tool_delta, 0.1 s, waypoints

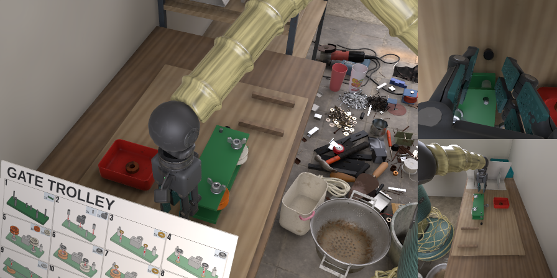R -53 786 572, 0 100 0, -82 0 58, 35. Camera 875, 1 72 70, 100 -1 0

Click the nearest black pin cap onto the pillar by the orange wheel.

R505501516500500475503
